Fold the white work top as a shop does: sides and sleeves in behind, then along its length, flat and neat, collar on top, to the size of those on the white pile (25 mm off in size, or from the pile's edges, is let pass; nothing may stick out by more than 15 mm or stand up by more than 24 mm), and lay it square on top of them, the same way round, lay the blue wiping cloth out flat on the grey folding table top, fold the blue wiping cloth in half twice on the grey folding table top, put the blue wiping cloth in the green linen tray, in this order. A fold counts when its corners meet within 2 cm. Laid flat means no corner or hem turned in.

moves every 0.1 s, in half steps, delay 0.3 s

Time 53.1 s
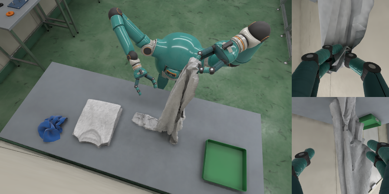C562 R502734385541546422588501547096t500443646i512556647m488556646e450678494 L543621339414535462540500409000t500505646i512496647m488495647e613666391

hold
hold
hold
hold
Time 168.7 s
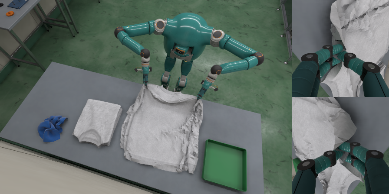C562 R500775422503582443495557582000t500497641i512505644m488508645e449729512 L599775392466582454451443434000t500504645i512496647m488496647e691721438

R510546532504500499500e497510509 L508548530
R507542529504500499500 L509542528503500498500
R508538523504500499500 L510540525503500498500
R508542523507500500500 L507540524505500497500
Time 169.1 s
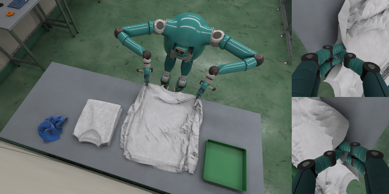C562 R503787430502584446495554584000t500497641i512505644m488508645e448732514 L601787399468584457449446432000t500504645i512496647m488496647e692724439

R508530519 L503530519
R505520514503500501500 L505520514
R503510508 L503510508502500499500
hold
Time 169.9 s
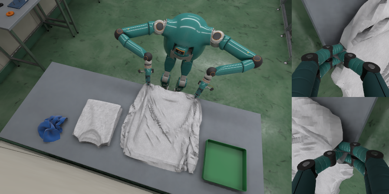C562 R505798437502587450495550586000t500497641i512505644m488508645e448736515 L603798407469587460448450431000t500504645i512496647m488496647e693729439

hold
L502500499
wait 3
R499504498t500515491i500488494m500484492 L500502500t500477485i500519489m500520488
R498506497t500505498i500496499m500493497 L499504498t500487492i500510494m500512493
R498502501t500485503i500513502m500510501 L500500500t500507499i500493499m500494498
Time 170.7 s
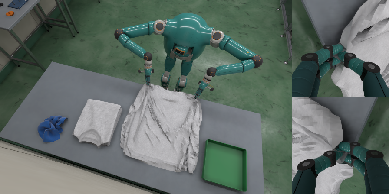C562 R505798437502587450495550586000t500497641i512505644m488508645e448736515 L604798407470587460448450431000t500504645i512496647m488496647e693729439

R499492506t500488504i500509503m500507501 L505490504t500505500i500496500m500497499
R499476513t500478503i500518502m500516501 L508476509t500514501i500488501m500489500
R496464515t500492502i500506501m500505501 L511464512t500508501i500493501m500493501
R491456508502500499500t500489500i500511500m500510500 L512454504502498499500t500512500i500488500m500488500
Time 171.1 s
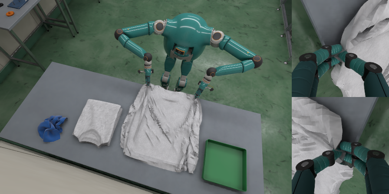C562 R505799437502587450495550587003t500490643i512510645m488511645e448736515 L604799407470587460448450430000t500507644i512493646m488493646e693729439

R485454496504504499500t500497500i500504500m500504500 L510454491503496498500t500503500i500496500m500496500
R478456474512510499500t500493500i500508500m500509500 L504458466508490494500t500509500i500490500m500490500
R469462454518514498500t500497500i500504500m500504500 L496466445514486493500t500504500i500496500m500496500
R465470437521516495500t500495500i500506500m500506500e515496444 L490472427518484490500t500511500i500489500m500488500e457492464
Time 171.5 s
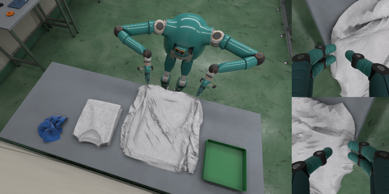C562 R503791439502587451496549587030t500475646i512523647m488523647e448731518 L606790408470587461449451430019t500519645i512483647m488483646e695725441

R462474429521516498500m500503500 L488476419518484490500t500503500i500496500m500496500
R461478425521516498500t500496500i500504500m500504500 L489478416516482492500t500508500i500492500m500492500
R461486425521518498500t500496500i500503500m500503500 L489482416516482492500t500504500i500496500m500496500
R459486421518516498500 L486482415513484491500t500505500i500495500m500495500
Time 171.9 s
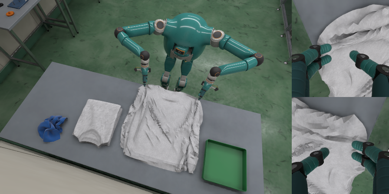C562 R496783429499593462506538592042t500470646i512529647m488529647e449729511 L605783396479592467454461420036t500527645i512474647m488474647e690722437

R459490421516514499500 L485488414512486492500i500497500
R462496422514512500500 L483496415510488493500t500502500
R464502421510512501500 L485502416508490494500
R466506421510510501500 L483506417507490496500
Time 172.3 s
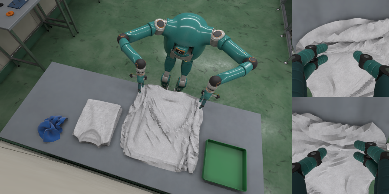C562 R488780413498597477518523596049t500466646i512532647m488532647e456731495 L603780378488597477462474411047t500533646i512469647m488468647e677723429

R466506424510510501500 L482506420507490496500
R471506435506508501500 L486506432507492496500
R478504450504506502500 L490506446502494496500
R485502471 L496502469501496497500
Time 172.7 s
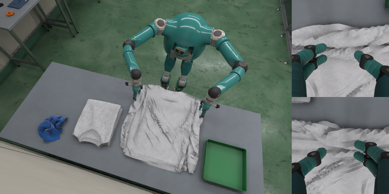C562 R481780396498599487525513596050t500466646i512533647m488532647e468732479 L600780360493598484468483407049t500534645i512467647m488467647e660725422

L499500488
hold
hold
hold
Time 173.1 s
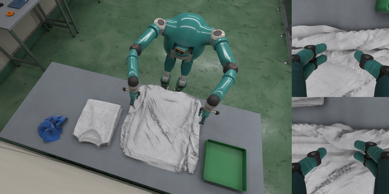C562 R477781388497599490528510595050t500466646i512533647m488532647e481730467 L598781351496599488472487405050t500534645i512467647m488467647e644727419

hold
hold
R499502498
hold
hold
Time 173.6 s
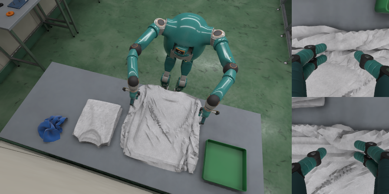C562 R477781388496599490528511595050t500466646i512533647m488532647e481730468 L598781351496599487472486405050t500534645i512467647m488467647e643727419

hold
B502500500
B509500500
B521500500
L498504494 B533500499
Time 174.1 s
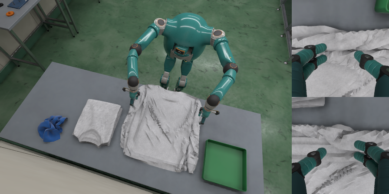C562 R477781387496599490528511595050t500466646i512533647m488532647e481730467 L598781351496599487472486405050t500534645i512467647m488467647e643727419

R497506492502500499500 B544499499
B553499499
B560500499
B564500499
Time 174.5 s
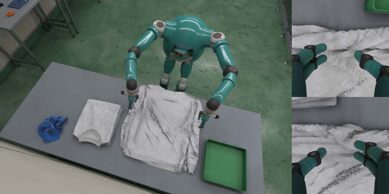C562 R474781378496599490529511595050t500466646i512533647m488532647e478730460 L595781341496599486472486405050t500534645i512467647m488467647e641727412

B565499499
B564499499
B561499499
R501498502 B556500500
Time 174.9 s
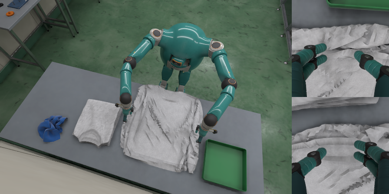C562 R465781353497599490529511595050t500466646i512533647m488532647e471730436 L586781316496599487471486405050t500534645i512467647m488467647e633727388

B548500500
B538500499
B527500499
B515500500
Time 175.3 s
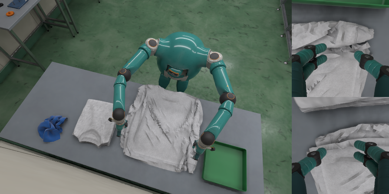C562 R457781328497599490529510595050t500466646i512533647m488532647e463730411 L578781291496599487471486405050t500534645i512467647m488467647e625727362

hold
hold
hold
hold
